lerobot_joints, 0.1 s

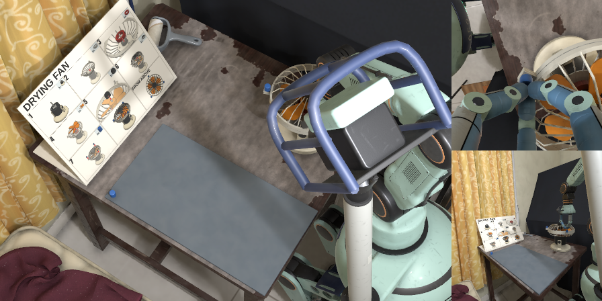R joints 17 -27 141 4 55 15, 195 -58 204, 0 0 -100, 83 -55 0, 1, tips 0 -6 147, 9 5 147, -9 5 147. Torso joints 155. Base. Camera -200 739 1664, 32 -35 -88, -76 -65 -2
{"j1.pos": 17.1, "j2.pos": -26.7, "j3.pos": 140.7, "j4.pos": 4.1, "j5.pos": 55.3, "j6.pos": 14.5, "grip.pos": 1, "thumb_x.pos": 0.0, "thumb_y.pos": -6.5, "thumb_z.pos": 147.1, "index_x.pos": 8.5, "index_y.pos": 4.8, "index_z.pos": 147.1, "middle_x.pos": -8.5, "middle_y.pos": 5.2, "middle_z.pos": 147.0, "t1.pos": 155.0, "forward.pos": 0.0, "left.pos": 0.0, "turn_left.pos": 0.0}

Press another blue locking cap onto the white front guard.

{"j1.pos": 17.1, "j2.pos": -26.5, "j3.pos": 141.0, "j4.pos": 4.1, "j5.pos": 54.9, "j6.pos": 14.5, "grip.pos": 0, "thumb_x.pos": 0.0, "thumb_y.pos": -3.2, "thumb_z.pos": 146.0, "index_x.pos": 4.3, "index_y.pos": 2.3, "index_z.pos": 146.8, "middle_x.pos": -4.3, "middle_y.pos": 2.8, "middle_z.pos": 146.8, "t1.pos": 155.0, "forward.pos": -0.1, "left.pos": 0.0, "turn_left.pos": 0.0}
